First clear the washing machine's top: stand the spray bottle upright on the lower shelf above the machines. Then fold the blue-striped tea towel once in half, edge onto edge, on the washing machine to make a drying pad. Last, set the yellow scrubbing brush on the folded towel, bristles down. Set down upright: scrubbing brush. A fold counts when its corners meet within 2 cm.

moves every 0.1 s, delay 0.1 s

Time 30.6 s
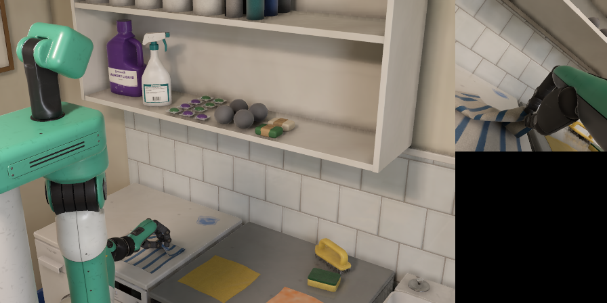C522 R439766684547571552548430553000t520549653i529565655m503560654

R492525484504501496500
R494521487503501497500
R496517489502500497500
R497510494
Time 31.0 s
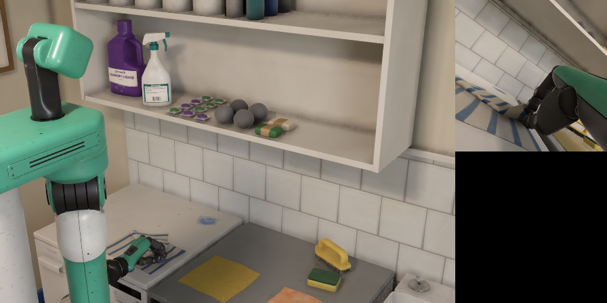C522 R436776677552565556544424547000t520549653i529565655m503560654

hold
hold
hold
hold
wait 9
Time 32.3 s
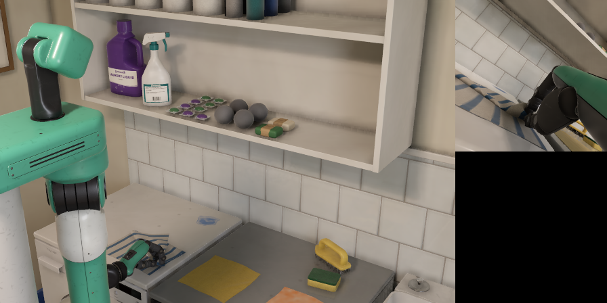C522 R435777676552564556543423547000t520549653i529565655m503560654

R501500500t506536483i499476488m503490494
R501498500t504519491i500490494m502500497
R500497500t502496498i500511500m501514500
R500496500t501484500i499520501m501518501
R500496500t501481501i499518500m501519501
R499496499i500510500m502513501
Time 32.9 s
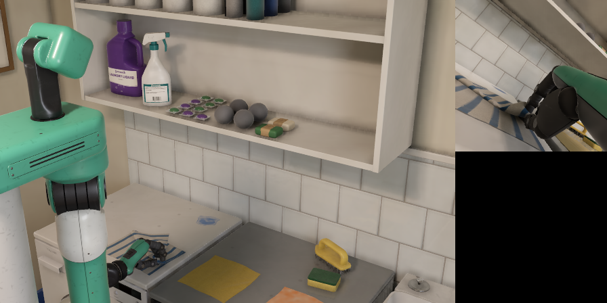C522 R435776676552564556543423547007t522545652i530575655m504572654

R493494493i500502500m501506500
R488489487t500494501i500499500
R488477487
R491466493500501501500t500498501i500502500m500503500
